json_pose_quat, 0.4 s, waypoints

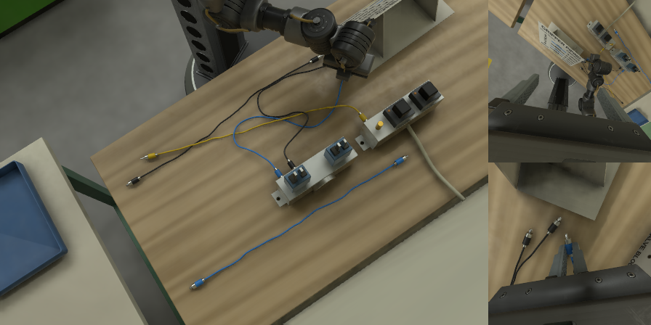R 435 -153 46, -2 17 -98, 99 14 0, 12. L 457 1 571, 0 0 -100, 0 -100 0, 110. Base. Camera 535 -691 1111, -19 18 -96, 87 48 -8
{"right": {"position": [0.435, -0.153, 0.046], "rotation": [0.065, -0.652, -0.753, -0.058], "gripper": 0.012}, "left": {"position": [0.457, 0.001, 0.571], "rotation": [0.000, -1.000, 0.000, 0.000], "gripper": 0.110}, "base": [0.000, 0.000, 0.000]}

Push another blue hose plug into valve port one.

{"right": {"position": [0.439, -0.157, 0.048], "rotation": [0.064, -0.679, -0.729, -0.061], "gripper": 0.000}}
